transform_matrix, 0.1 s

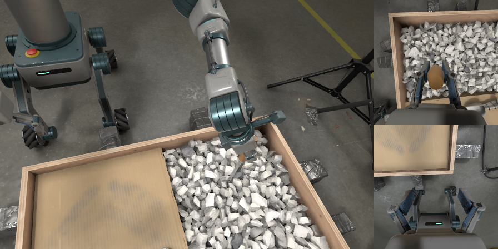R 521 -27 482, 0 0 -100, 0 -100 0, 96. L 686 532 446, 8 48 -88, 99 -10 3, 28. Camera 884 248 981, -50 22 -83, 29 95 8
right matrix: 1.000 0.000 0.000 0.521 0.000 -1.000 0.000 -0.027 0.000 0.000 -1.000 0.482; gripper: 0.096
left matrix: 0.075 0.994 0.075 0.686 0.872 -0.102 0.478 0.532 0.483 0.030 -0.875 0.446; gripper: 0.028

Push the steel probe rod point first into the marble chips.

right matrix: 1.000 0.000 -0.001 0.522 0.000 -1.000 -0.001 -0.027 -0.001 0.001 -1.000 0.481
left matrix: 0.149 0.985 0.084 0.687 0.858 -0.171 0.484 0.530 0.491 -0.001 -0.871 0.434; gripper: 0.000
